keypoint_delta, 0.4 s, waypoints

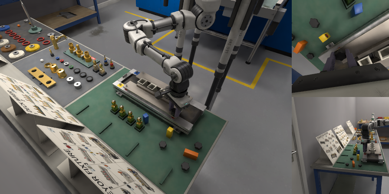R 128 612 487, 0 100 0, -51 0 86, 32. Base. Camera 715, 0 73 69, 100 0 0

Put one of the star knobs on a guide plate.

R500502500476500525522500475 B500500500
